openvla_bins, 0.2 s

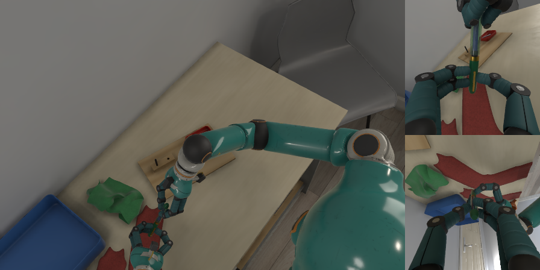R -107 205 1115, -40 73 55, 53 68 -51, 3, tips 0 -11 145, 12 8 146, -12 9 146. L -143 266 1167, 6 -61 79, 91 36 20, 7, tips 0 14 129, 12 -11 130, -12 -11 130. Base. Camera 2010, -4 -54 -84

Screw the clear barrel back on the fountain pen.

129 128 128 95 189 174 0 128 128 128 128 128 128 128 128 128 128 128 128 128 128 128 0 128 128 128 128 128 128 128 128 128 128 128 128
